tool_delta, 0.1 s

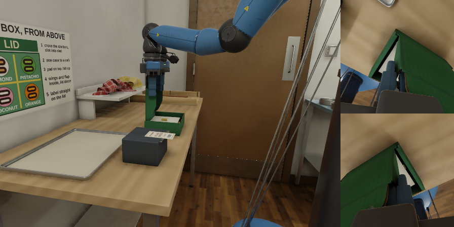R -45 131 994, 0 100 0, 51 0 86, 5. L -70 132 858, 0 100 0, -21 0 98, 9. Base. Camera 1100, 1 24 97, 100 -3 0

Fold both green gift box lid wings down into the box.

R500502500500500492511 L500499500500500509508 B500500500
